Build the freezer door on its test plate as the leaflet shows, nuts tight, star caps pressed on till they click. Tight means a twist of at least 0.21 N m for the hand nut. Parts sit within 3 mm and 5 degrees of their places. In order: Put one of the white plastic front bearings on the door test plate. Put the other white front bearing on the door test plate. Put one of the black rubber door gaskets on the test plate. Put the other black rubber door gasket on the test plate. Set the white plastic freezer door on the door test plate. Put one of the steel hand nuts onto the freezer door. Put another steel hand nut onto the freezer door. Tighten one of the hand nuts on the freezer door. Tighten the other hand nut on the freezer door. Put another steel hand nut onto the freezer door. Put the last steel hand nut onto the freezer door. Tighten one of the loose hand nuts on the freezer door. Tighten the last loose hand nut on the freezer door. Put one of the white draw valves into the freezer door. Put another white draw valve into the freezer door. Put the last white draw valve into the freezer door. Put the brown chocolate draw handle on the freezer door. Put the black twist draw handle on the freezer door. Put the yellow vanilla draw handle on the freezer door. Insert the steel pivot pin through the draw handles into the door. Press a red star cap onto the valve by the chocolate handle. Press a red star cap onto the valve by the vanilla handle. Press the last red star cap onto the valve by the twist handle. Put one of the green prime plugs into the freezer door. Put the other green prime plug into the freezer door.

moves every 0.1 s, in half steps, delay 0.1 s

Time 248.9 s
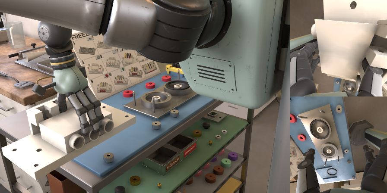C525 R537591531501600501562500422126t500425645i523602629m500574647r477601631e610505542 L451600425512599491426515566116t500564646i523447647m500430647r477447647e424502369

hold
hold
hold
hold
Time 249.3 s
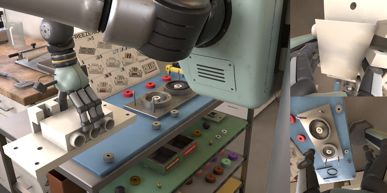C525 R540593535500600499562500421126t500425645i523602629m500574647r477601631e610505542 L454599429511599490427515566116t500564646i523447647m500430647r477447647e424502370

hold
hold
hold
hold
